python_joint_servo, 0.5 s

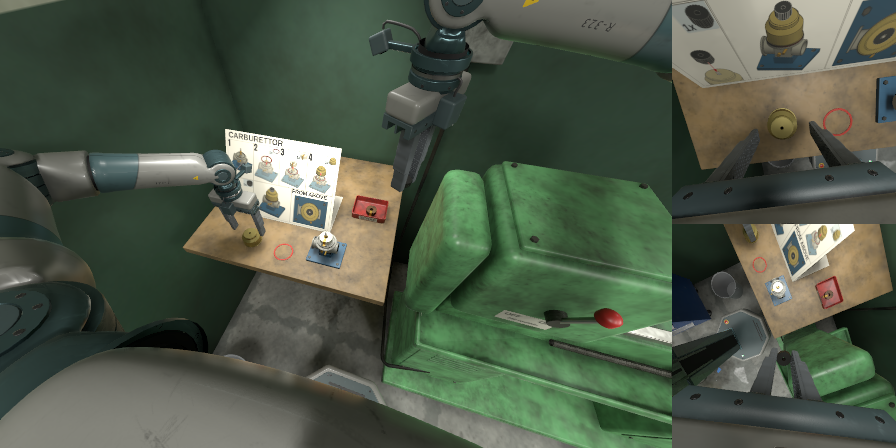R joints 106 16 -83 108 -72 96 -147, 485 10 1262, 0 0 -100, 87 -48 0, 25. L joints 69 71 -94 108 -105 70 -137, 495 458 910, 1 0 -100, 5 -100 0, 92. Torso joints 842. Base. Head 18 52. Camera 127 26 1560, 58 19 -79, 31 -95 0
right.servo_j([1.858, 0.282, -1.451, 1.892, -1.252, 1.669, -2.565])
right.gripper.move(0.025)
left.servo_j([1.207, 1.237, -1.637, 1.889, -1.833, 1.218, -2.390])
left.gripper.move(0.092)
torso.move(0.842)
base.move(0.000, 0.000, 0.000)
head.move(0.315, 0.908)

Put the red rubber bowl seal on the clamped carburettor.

right.gripper.move(0.016)
left.servo_j([1.051, 1.123, -1.412, 2.038, -1.922, 1.393, -1.378])
